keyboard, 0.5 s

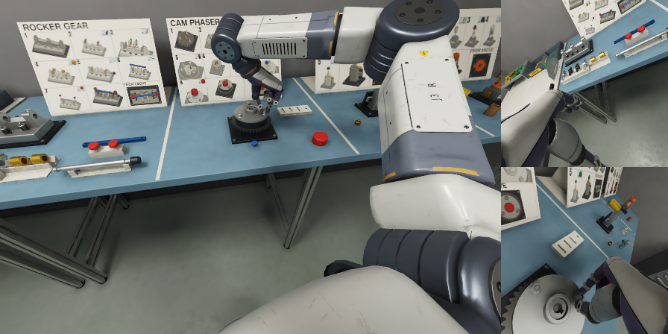R 44 301 543, -1 100 0, 93 1 38, 2, tips 14 34 124, 16 57 126, 6 45 63, -10 43 56, -22 42 51. L -522 220 17, 0 100 0, 51 0 -86, 96, tips 15 12 123, 21 -106 124, 4 -106 125, -13 -107 122, -28 -104 102. Base. Head -31 46. Camera 384, 0 72 70, 100 0 0

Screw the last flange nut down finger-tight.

R> a1 e40 x1
